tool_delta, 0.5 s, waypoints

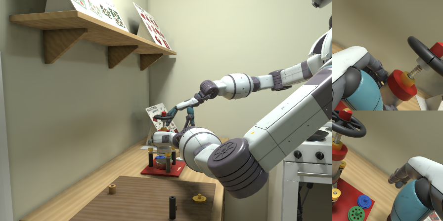R 77 261 1480, -17 98 3, -97 -17 15, 119, tips 21 -14 152, 30 130 154, 6 130 154. L -14 305 1312, 1 35 94, 100 0 -1, 42, tips 21 -25 153, 30 -87 154, 6 -88 154. Base. Camera 457, 0 12 99, 100 1 0

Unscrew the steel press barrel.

R500500500t500500500i500500500m500500500 L504503501540501486486t505465490i500523493m500512496 B500500500
